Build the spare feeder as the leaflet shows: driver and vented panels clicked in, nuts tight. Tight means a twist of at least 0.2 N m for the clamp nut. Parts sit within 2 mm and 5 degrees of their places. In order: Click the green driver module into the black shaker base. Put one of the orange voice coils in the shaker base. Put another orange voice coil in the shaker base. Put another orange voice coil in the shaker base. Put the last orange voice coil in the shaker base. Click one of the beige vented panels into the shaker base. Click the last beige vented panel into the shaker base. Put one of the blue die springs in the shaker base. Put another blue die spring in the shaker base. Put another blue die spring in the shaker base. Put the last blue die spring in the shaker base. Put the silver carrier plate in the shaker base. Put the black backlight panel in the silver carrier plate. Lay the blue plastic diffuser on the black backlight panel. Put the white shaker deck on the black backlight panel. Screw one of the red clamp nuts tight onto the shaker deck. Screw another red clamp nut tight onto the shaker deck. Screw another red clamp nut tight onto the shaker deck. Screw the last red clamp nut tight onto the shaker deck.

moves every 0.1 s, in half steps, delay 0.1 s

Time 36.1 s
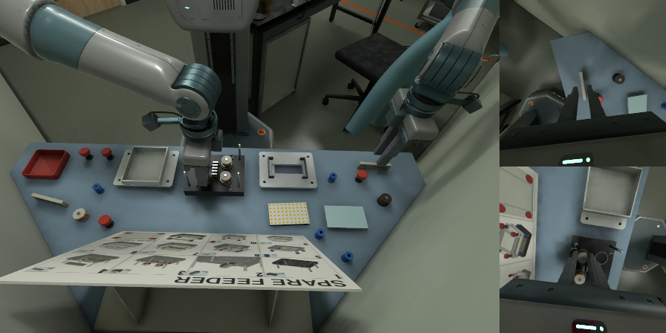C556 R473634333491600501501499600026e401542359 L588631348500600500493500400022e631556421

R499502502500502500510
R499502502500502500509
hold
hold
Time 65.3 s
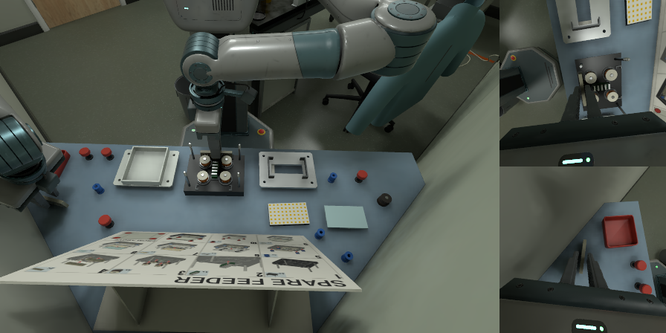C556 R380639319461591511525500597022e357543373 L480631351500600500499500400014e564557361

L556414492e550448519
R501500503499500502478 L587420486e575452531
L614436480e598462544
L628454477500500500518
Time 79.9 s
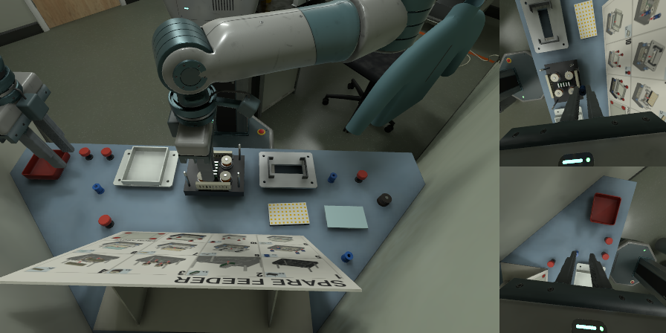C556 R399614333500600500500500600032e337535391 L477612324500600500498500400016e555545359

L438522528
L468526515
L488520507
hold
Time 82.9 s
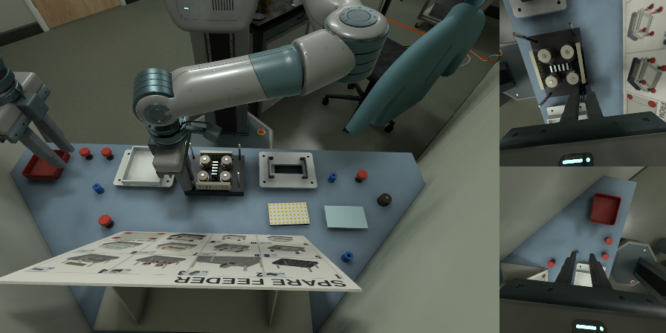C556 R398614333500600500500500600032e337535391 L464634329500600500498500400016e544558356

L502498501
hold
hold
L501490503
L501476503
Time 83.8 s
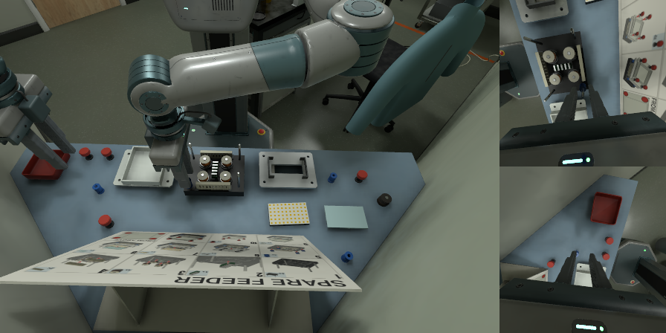C556 R399615332500600500500500600032e337536390 L464626329500600500498500400028e545555356

R538556479 L583416466499514497500
R540566476 L609440455501520496500
R535564480 L626468447499524494500
R525552488 L633488445500528493500
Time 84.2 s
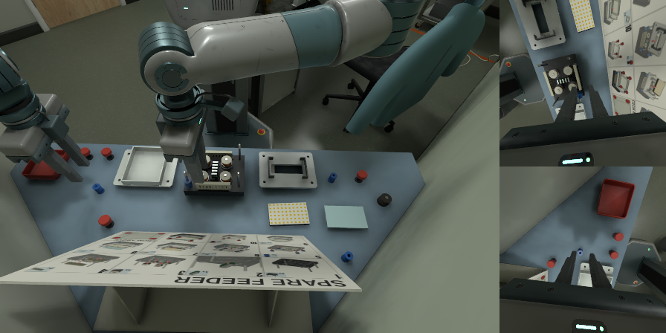C556 R405625329500600500500500600032e342540385 L477614323502600500490500401028e553547358

R513536494 L634500443498530492504
R507520500 L634504443498530492500
R502510501 L637508442498530492500
L637510442498530492500
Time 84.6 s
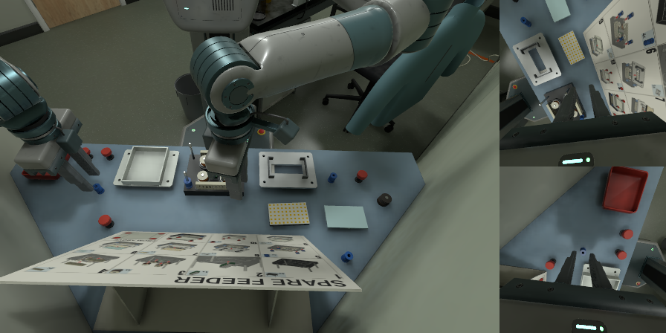C556 R407631327500600500501500600032e344544382 L499614314505600498473500404032e565546361

L637510442496530492500
L635510441496530492500
L635508441496530492500
L635510441496530492500
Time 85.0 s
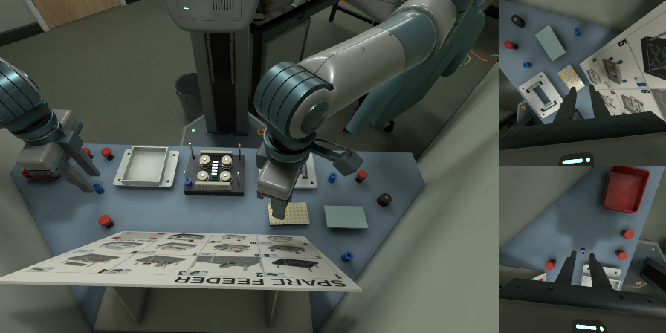C556 R407631327500600500500500600032e344544382 L521616304509600496457500410032e576548365

L633516442496530492500
L630526442494528494500
L619540447496524495500
L605556455496518495500
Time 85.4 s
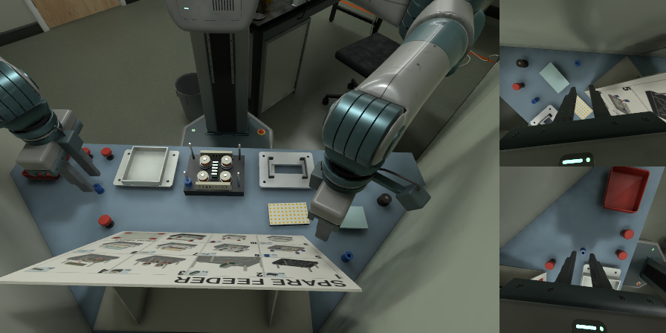C556 R407631327500600500500500600032e344544382 L542619294511599492443500418032e583549369

L577560465
L549556477
L525542488498502499500
L509526497
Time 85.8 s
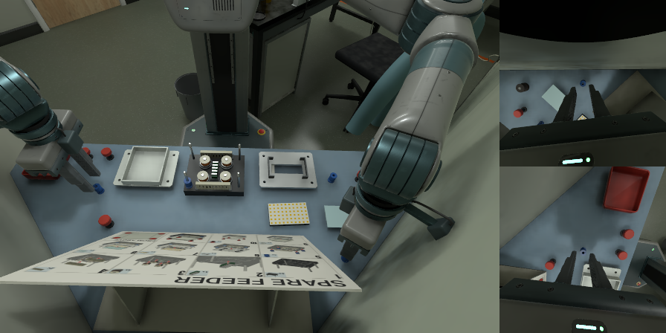C556 R407631327500600500500500600032e344544382 L554629288512599491438500422032e586554370

hold
hold
hold
hold
hold
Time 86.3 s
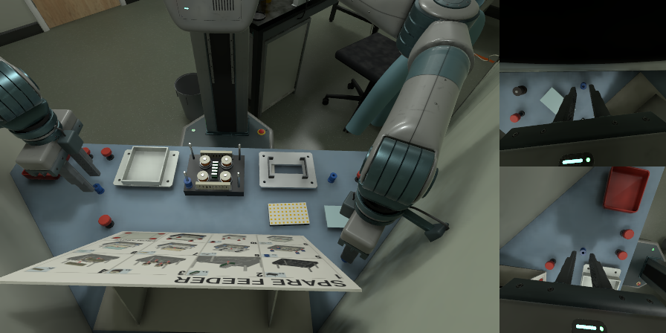C556 R407631327500600500500500600032e344544382 L555631288512599490438500422032e586556370

hold
L499498502
hold
L497498501
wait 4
R501506503
R499516504
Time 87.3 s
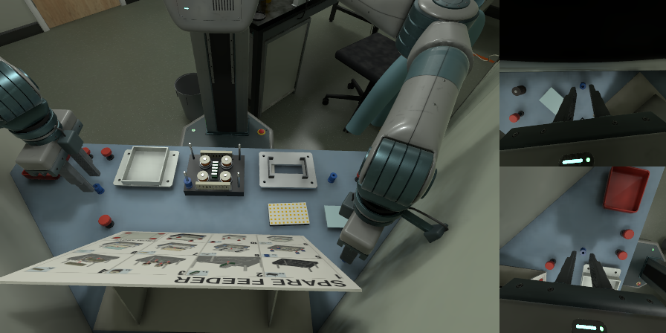C556 R407631327500600500500500600032e344544382 L555631288512599490438500422032e586556370

R498532503
R499540502
R499540502
R501534503
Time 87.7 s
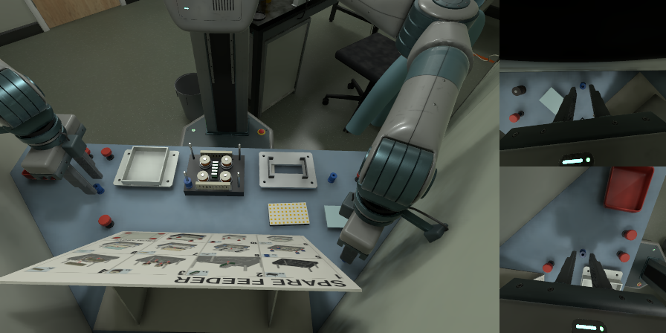C556 R407636328500600500501500600032e344546382 L555631288512599490438500422032e586556370

R501522503
R501512503
hold
hold
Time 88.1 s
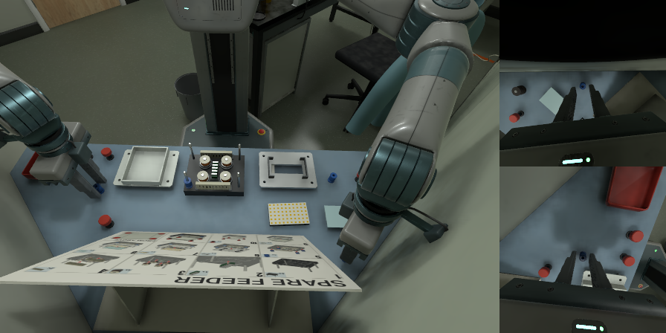C556 R407640328500600500501500600032e345549381 L555631287512599490438500422032e586556370

hold
R499498502500500500468
hold
hold
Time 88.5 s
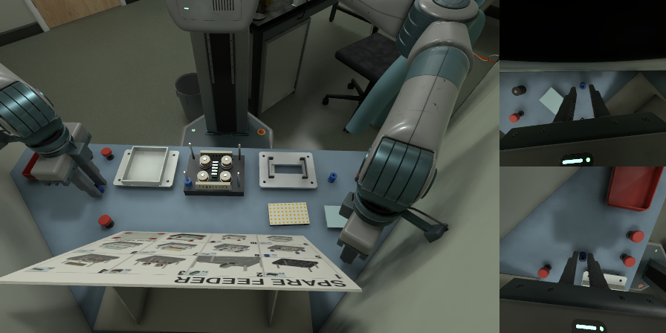C556 R407641328500600500500500600017e345549381 L555631288512599490438500422032e586556370

hold
R502490501e505494496
R503476502e504486498
R513454506e507472497
R532434514
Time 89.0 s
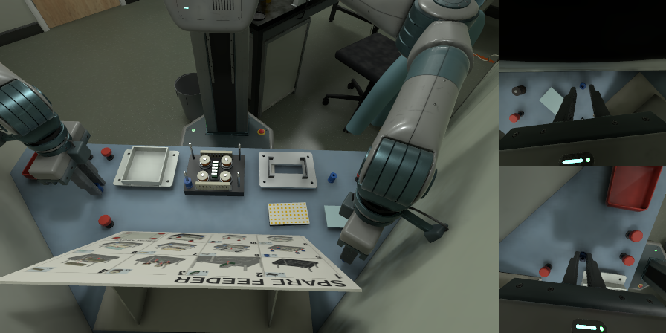C556 R407639328500600500501500600017e345548381 L555631287512599490438500422032e586556370

R558420524
R588418534500502500500 L501496503
R610426544
R622434548
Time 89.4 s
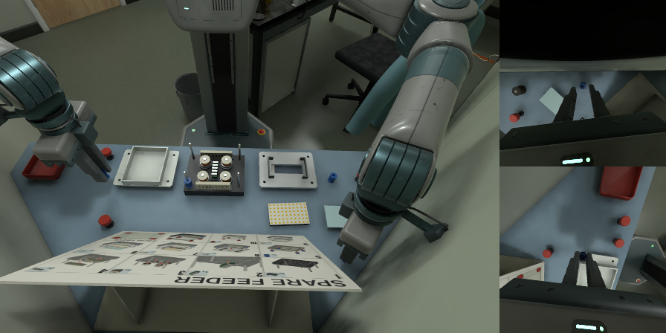C556 R417627331500600499501501600017e347542380 L555631288512599490438500422032e586556370

R629444552e580460455
R631446552
R632452554
R633454553
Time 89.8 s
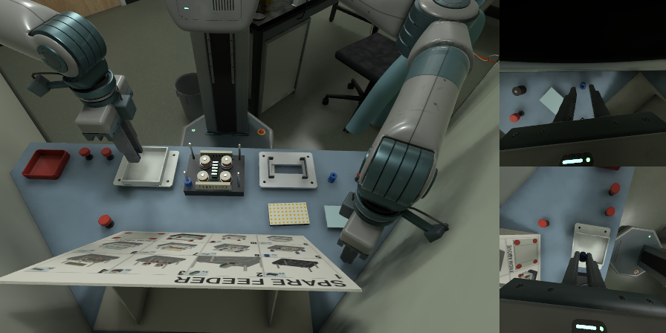C556 R438618339500600500501500600017e359535374 L555631288512599490438500422032e586556370

R629464552501502498500
R621480549e601480464
R599498539
R566516527
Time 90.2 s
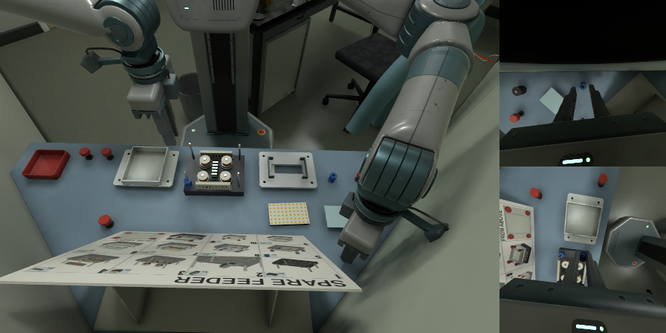C556 R458613347500600500502500600017e375530367 L555631288512599490438500422032e586556370

R535522516
R513520509
hold
hold
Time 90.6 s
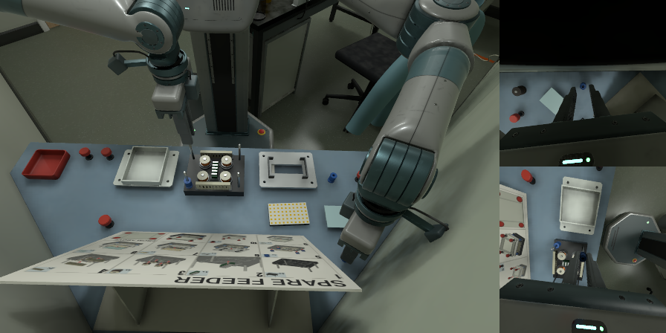C556 R465616350500600500502500600017e383530364 L555631288512599490438500422032e586556370

hold
R499500502
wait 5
R496498502
hold
hold
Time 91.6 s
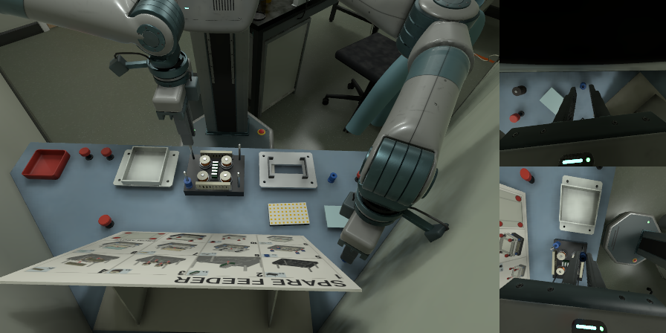C556 R465616350500600500502500600017e383531364 L555631288512599490438500422032e586556370

R498500503
R499504502
R499514502
R499524502
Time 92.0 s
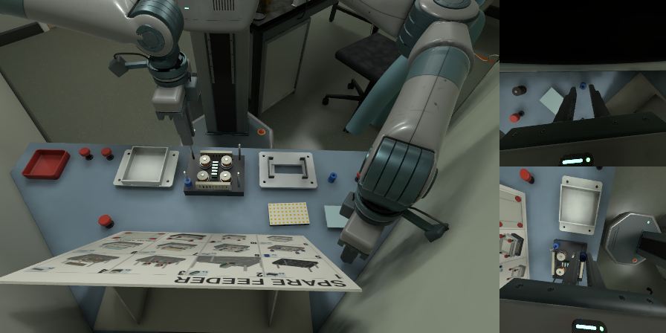C556 R465617350500600500502500600017e382531364 L555631288512599490438500422032e586556370

R499540502
R499556502
R499568502
R498572503
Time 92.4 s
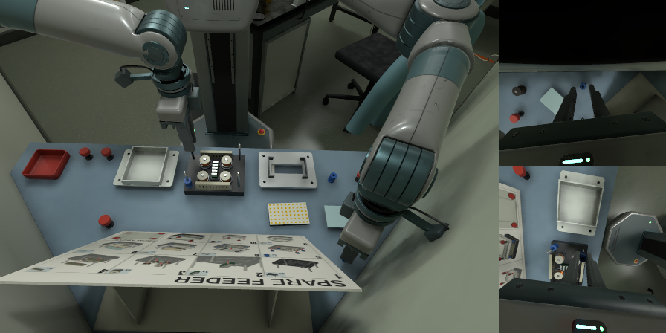C556 R465624350500600500502500600017e383535363 L555631288512599490438500422032e586556370

R498560503
R498544503
R499524502
R499510502
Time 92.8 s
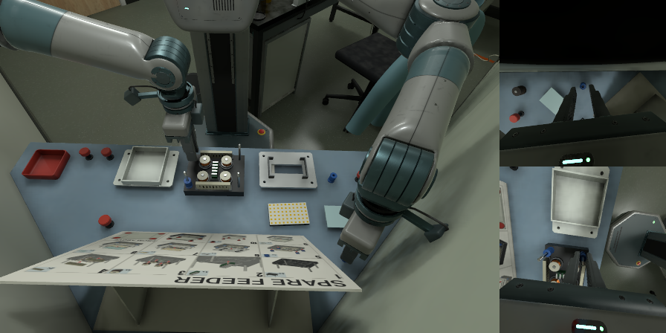C556 R465634350500600500502500600017e384542362 L555631288512599490438500422032e586556370

hold
hold
R499502502500500500511 L499506502
L500516500
L501530498
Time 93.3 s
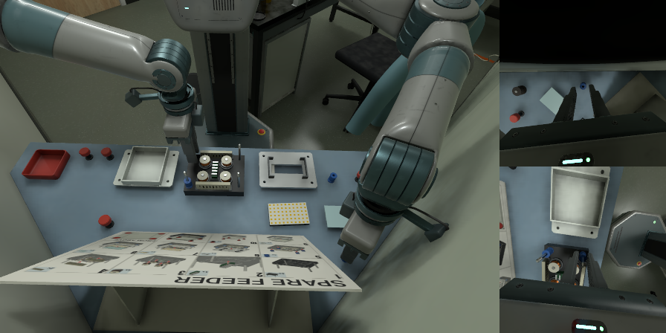C556 R465634350500600500502500600028e384543362 L555631288512599490438500422032e586556370

R499496502 L504538498
R499484502 L504538498
R496470502 L503532499
R490448501 L501520498
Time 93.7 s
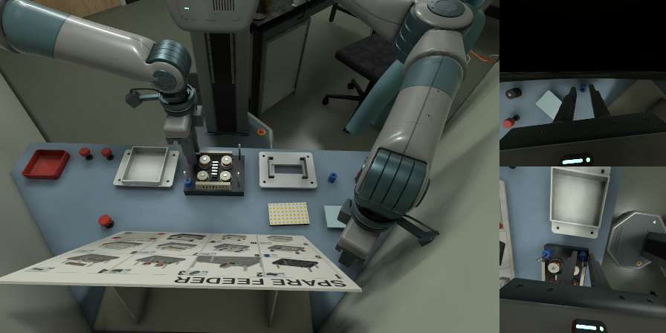C556 R465634350500600500502500600028e384543362 L556637287512599491438500422032e585559370

R476430501e478452514 L499512502
R449420497e453450524 Le492500494
R420420494 L498500503500500500468
R396430491
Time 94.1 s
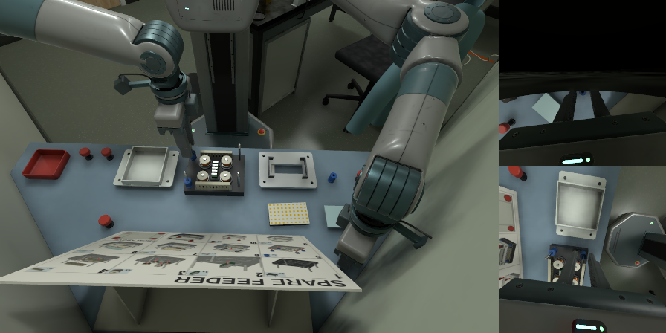C556 R462625349500600500502500600028e380536364 L556640287512599490438500422032e584561370

R382440489500500500540
R375452489500500500540
R372458489502500501540e398488559
R371466488502500501540e403492563
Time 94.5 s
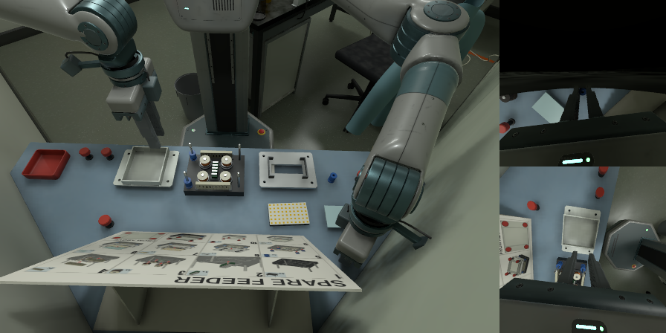C556 R444614347501600500502500600028e363531372 L556640287512599491438500422016e584560369

R371472488501500503540 L501494503
R381488491499500502540 L501484503
R397502492499500502540 L497466505
R427516494500500500540 L480444516498496499500
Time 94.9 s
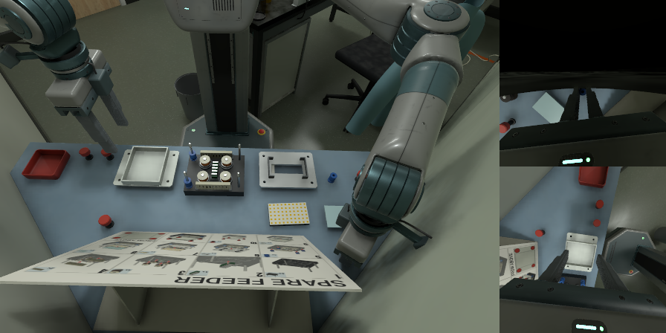C556 R423610345501600500502500600069e347530383 L556640287512599491438500422016e584560370

R456524497500500500529 L461426529500492500500
R478522500 L435422548500482500500
R492514502 L415426563502472501500
L397438575502464501500
